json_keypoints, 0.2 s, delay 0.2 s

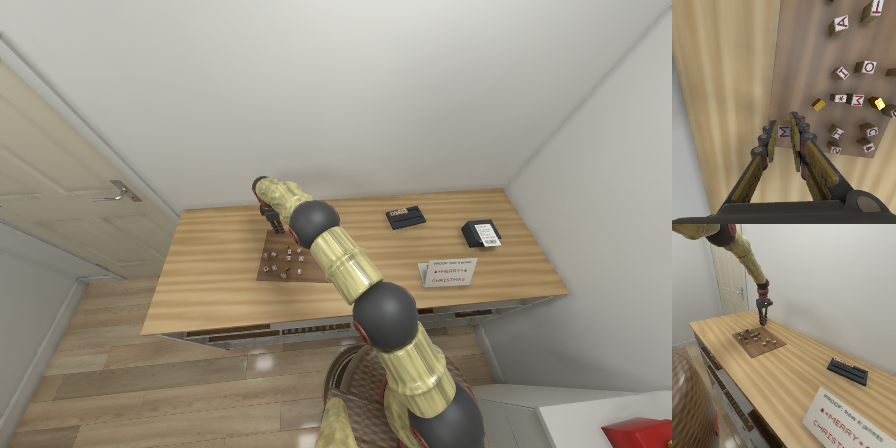R 524 619 931, 0 0 -100, -91 -41 0, 19. Base. Camera 46 221 1832, 53 14 -84, 26 -96 1
{"arm": {"points": [523.3, 618.7, 1050.5, 541.4, 627.0, 930.6, 505.6, 611.1, 930.4]}, "base": [0.0, 0.0, 0.000]}

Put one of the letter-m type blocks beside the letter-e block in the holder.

{"arm": {"points": [575.6, 521.4, 1055.3, 590.1, 527.9, 935.2, 560.0, 513.7, 935.4]}, "base": [0.0, 0.2, 0.000]}
